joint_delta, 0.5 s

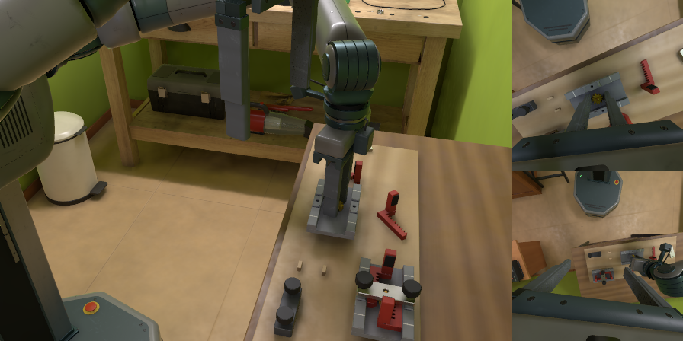R joints 111 -3 -71 62 102 -115 71, 596 89 351, 0 0 -100, 0 100 0, 128. L joints 104 48 -107 102 98 -81 54, 611 296 58, 0 0 -100, -4 100 0, 33. Torso joints 632. Base. Camera 836 -337 608, -42 69 -59, 85 52 -1

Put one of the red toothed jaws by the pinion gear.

L508500504498508490498500 B500500500
